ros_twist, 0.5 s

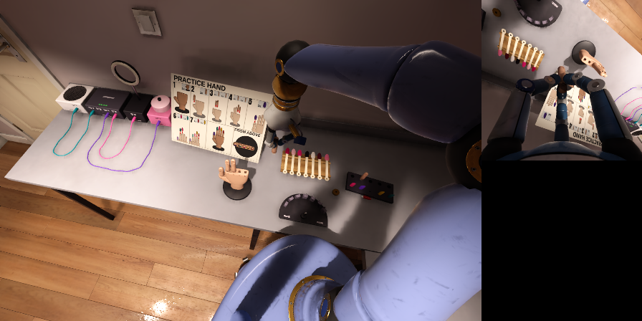R 361 302 319, -1 -1 -100, -38 92 0, 8, tips 0 -11 146, 10 6 146, -12 7 146. Base. Head 33 59. Camera -3 188 825, 43 28 -86, 54 -84 0

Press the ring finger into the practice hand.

twist: {linear: {x: -0.108, y: 0.150, z: -0.029}, angular: {x: 0.00, y: 0.00, z: 0.03}}
gripper: {position: 0.000}
thumb: {thumb_x: 0.000, thumb_y: 0.000, thumb_z: 0.000}
index: {index_x: 0.000, index_y: 0.002, index_z: 0.000}
middle: {middle_x: 0.000, middle_y: 0.000, middle_z: 0.000}
cmd_vel: {linear: {x: 0.000, y: 0.000}, angular: {z: 0.000}}
head: {pan: 0.00, tilt: 0.00}
